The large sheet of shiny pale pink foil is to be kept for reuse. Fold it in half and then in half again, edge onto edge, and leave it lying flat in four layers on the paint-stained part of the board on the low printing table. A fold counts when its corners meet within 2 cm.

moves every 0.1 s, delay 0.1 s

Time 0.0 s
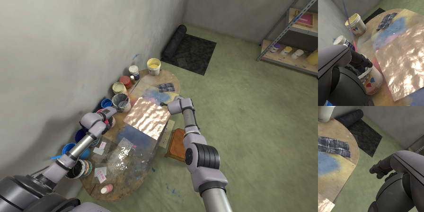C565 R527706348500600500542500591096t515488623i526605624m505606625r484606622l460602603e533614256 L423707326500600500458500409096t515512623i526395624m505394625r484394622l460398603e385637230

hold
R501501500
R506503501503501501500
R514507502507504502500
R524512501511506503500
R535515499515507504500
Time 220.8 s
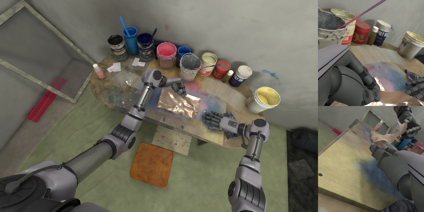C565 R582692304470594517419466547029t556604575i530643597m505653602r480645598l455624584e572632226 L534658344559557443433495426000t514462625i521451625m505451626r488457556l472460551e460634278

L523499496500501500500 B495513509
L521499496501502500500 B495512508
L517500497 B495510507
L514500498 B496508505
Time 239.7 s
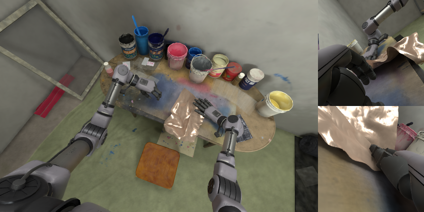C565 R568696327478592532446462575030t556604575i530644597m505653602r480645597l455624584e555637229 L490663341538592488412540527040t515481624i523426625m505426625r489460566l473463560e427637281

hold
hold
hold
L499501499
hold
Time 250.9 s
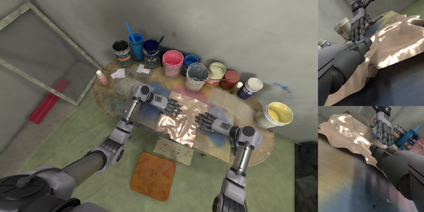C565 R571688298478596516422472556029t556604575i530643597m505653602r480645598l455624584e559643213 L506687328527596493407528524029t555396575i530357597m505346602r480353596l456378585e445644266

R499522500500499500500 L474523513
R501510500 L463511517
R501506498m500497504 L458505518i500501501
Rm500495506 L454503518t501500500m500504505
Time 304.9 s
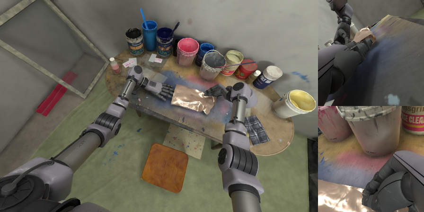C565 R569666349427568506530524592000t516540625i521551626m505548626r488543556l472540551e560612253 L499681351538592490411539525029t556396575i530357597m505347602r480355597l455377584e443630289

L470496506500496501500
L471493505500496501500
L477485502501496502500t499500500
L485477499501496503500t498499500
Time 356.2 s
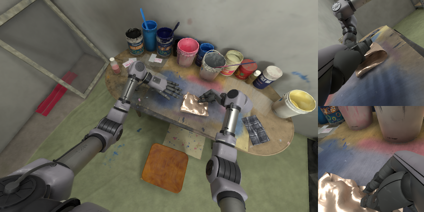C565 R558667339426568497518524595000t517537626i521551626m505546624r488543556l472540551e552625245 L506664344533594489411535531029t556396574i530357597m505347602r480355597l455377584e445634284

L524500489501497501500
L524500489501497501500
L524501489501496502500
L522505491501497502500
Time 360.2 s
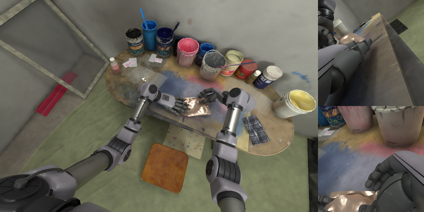C565 R559661339426567497518524595032t515524624i522570625m505573625r489540566l473538559e553625245 L517682329529596493407529524030t556396574i530357596m505346601r480355597l456378585e454643266

R524472492503499495500 Lm500506507
R531477486505498492500 Li499504505
R535486480507498488500 Lm500507507
R533493477508496487500
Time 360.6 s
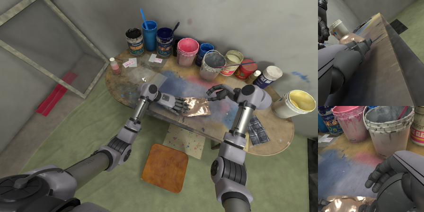C565 R569651336431572499519519596030t515525624i522569625m505570625r489540566l473538559e557624244 L517682329529596493407530524030t556396574i530357596m505346601r480355597l456378585e453643266

R525499477508493488500
R517502482508489490500 Lm500507508
R510503487507486492500
R507503490507485494500
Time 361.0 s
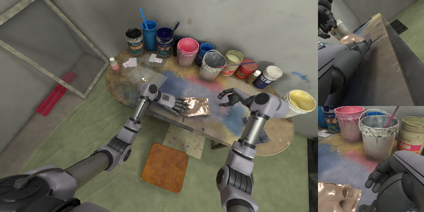C565 R581650328445584503511504599030t515525624i522569625m505570625r489540566l473538559e563629236 L517681329529595493407530524030t556396574i530357597m505346601r480356598l456378585e453643266

R506503490507485494500
R507504489508484493500 Lm500508508
R507504487508484493500
R508504487507485494500
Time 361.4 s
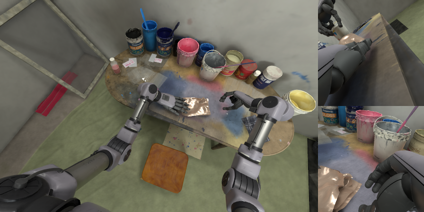C565 R584651324454589501488493599030t515525624i522569625m505570625r489540566l473538559e567629234 L517681329529595493408530524030t556396574i530357597m505346601r480356598l456378585e453643266

R508505486507485493500
R508505486508484493500
R507505486507484493500 Lm500508508
R507505486507485494500 Lr500501501
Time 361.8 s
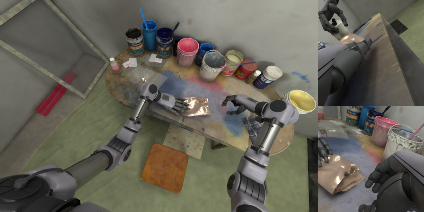C565 R588653318463593501465484592030t515525624i522569625m505570625r489540566l473538559e571629231 L517681329529595493408530524030t556396574i530357597m505346601r480356598l456378585e453643266

R508505486508485493500 Lm500508509
R508505486507485493500 Lr500500501
R508504486507484493500 Lm500509509
R508504486507484494500
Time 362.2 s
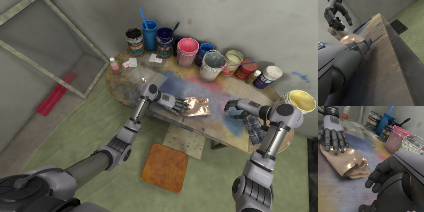C565 R591655313472596505443480580030t515525624i522569625m505570625r489540566l473538559e575628228 L517681329529595493408530524030t556396574i530357597m505346601r480355598l456378585e453643266

R508505486508484494500 Lr500501500
R507505487507486494500 Lr500499499
R506504488506487494500 Lr500500499
R504503492504491496500 Lr500501500
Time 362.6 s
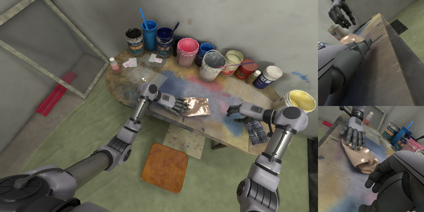C565 R595657308480597510425478562030t515525624i522569625m505570625r489540566l473538559e578628226 L517681329529595493408530524029t556396574i530357597m505346601r480355597l456378585e453643266

Lr500501501
R500501498
hold
Lm500509510
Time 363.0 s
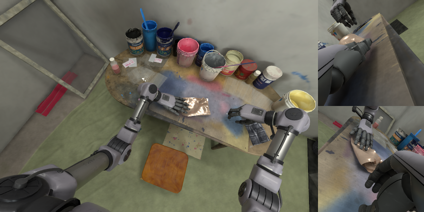C565 R596658306483598512419479555030t515525624i522569625m505570625r489540566l473538559e579628225 L517681329529595493408530524029t556396574i530357597m505346601r480355597l456378585e453643266

R500500499t506502500i501505501m500501500
Rt530515497i502526499m500512503r500499508l500500502
Rt548536484i505550490m500546501r500511537l500501518
Rt545554468i506559478m500566490r496555553l495528542
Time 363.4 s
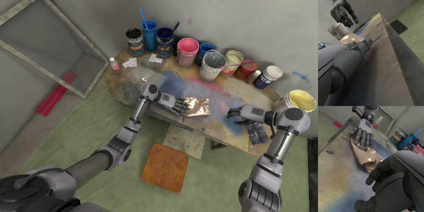C565 R596658306482598512420479555034t534531624i524585626m505577627r489539571l473537560e579628225 L517681329529595493408530524030t556396574i530357597m505346602r480355598l456378585e453643266

Rt518561457i505545476m500562479r492598527l487566537 Lm500510510
Rt489549464i503525481r492589499l484579510
Rt485527479i501511490m500515488
Rt490509493i501505494m500509491r499514489 Lm500510509
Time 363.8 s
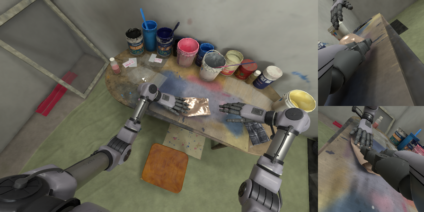C565 R596658306482598512420479555029t562598578i530640601m505646610r481633608l459607599e579628225 L517681329529595493408530524029t556396574i530357597m505346602r480355598l456378585e453643266

Rt497503498r499508492l498508493
R493501500500501500500t498502499m500504495l499505495 Li499503503
R481503501500502500500 Lm500510510
R473505502500503500500m500501499l499502497
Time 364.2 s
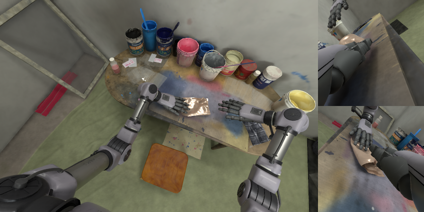C565 R594658306483598512420479556029t556604574i530643597m505653602r480644598l456621587e578628225 L517681329529595493408530524029t556396574i530357597m505347602r480355598l456378585e453643266

R471506503500504500500t501499500
R472505503500504500500t501499500
R472505503500503500500t500499500l500502498
R473505502500503500500t499500500
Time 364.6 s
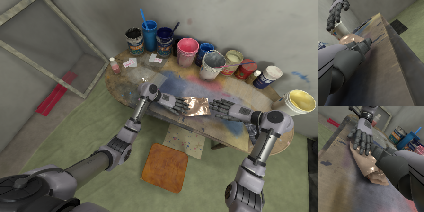C565 R582660308484598513423479561030t556604574i530643597m505654602r480645597l456621587e569634224 L517681329529595493408530524029t556396574i530357597m505346601r480355598l456378585e453643266

R473507502500504500500t500501500 Lm500510511
R474510502500504500500t500501500l500502498
R475514502500504500500
R481519501
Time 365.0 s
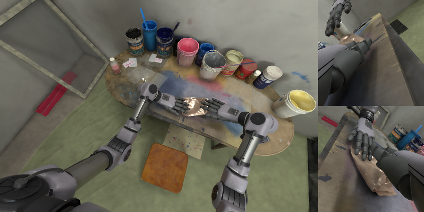C565 R571663309484598514427479565029t556604574i530643597m505654602r480645597l456623585e559639223 L517681329529595493408530524030t556396574i530357597m505346602r480355598l456378585e453643266

R488524500500501500500t501499500 Lm500511511
R494527499
R499528498t500500501
R504525495
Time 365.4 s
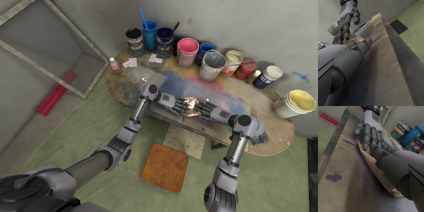C565 R567673310485598514428479566030t556603574i530643597m505654602r480645597l456623585e552642221 L517681329529595493408530524029t556396574i530357597m505346602r480355598l456378585e453643266

R510520492500499500500
R517513488500498500500
R523508484499498499500i500499502m500498502r500498502
R528505483498498499500i500497505m500496505r500497504
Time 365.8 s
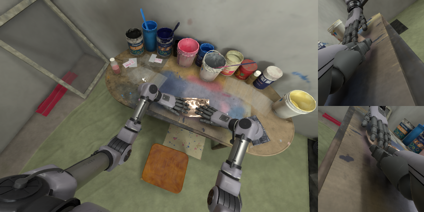C565 R571680307483597515426478564033t556604575i531647592m505657598r480647594l456623585e556642219 L517681329529596493408530524029t556396574i530357597m505346602r480355597l456378585e454643265

R531504486498498499500i499495507r501496505 Lm500512511
R532503490498498499500i499493509m500493509r501495506 L497506498500500504500
R532502491498499499500i499492510m500491511r501495506
R529497492498500499500i499491511m500492509
